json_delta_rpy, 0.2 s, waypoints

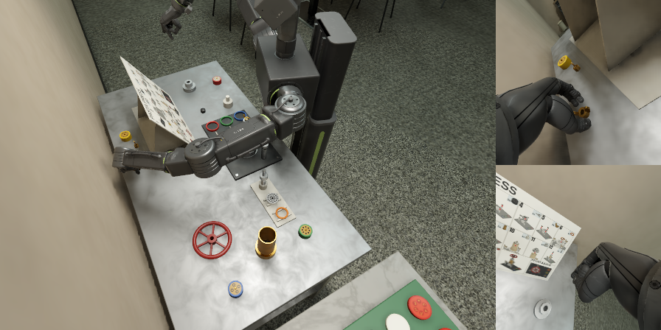R 454 -288 314, 0 0 -100, 100 -2 0, 0, tips 18 37 68, 14 41 105, 5 37 62, -8 34 55, -19 32 50. L 648 138 16, 0 0 -100, -39 92 0, 32, tips 13 -18 104, 20 -62 105, 6 -63 105, -8 -34 55, -17 -33 50. Base. Camera 296 852 916, -8 -60 -80, -99 13 0

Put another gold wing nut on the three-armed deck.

{"right": {"position": {"x": 0.1, "y": 0.1, "z": 0.0}, "thumb": {"thumb_x": 0.0, "thumb_y": 0.1, "thumb_z": 0.1}, "index": {"index_x": 0.0, "index_y": -0.2, "index_z": 0.0}, "middle": {"middle_x": 0.0, "middle_y": -0.1, "middle_z": 0.7}, "ring": {"ring_x": 0.0, "ring_y": 0.0, "ring_z": -0.3}, "little": {"little_x": 0.1, "little_y": 0.3, "little_z": 0.3}}, "left": {"position": {"x": 0.4, "y": 0.7, "z": -3.8}, "rotation": {"roll": 0.1, "pitch": -0.1, "yaw": 0.0}, "grip": 0.42, "thumb": {"thumb_x": -0.1, "thumb_y": 2.4, "thumb_z": -0.1}, "index": {"index_x": 0.0, "index_y": -0.1, "index_z": 0.0}, "middle": {"middle_x": 0.1, "middle_y": 0.9, "middle_z": 0.1}, "ring": {"ring_x": 0.0, "ring_y": 0.0, "ring_z": -0.1}, "little": {"little_x": 0.2, "little_y": 0.0, "little_z": -0.1}}, "base": {"forward": -0.1, "left": 0.0, "turn_left": 0.0}}
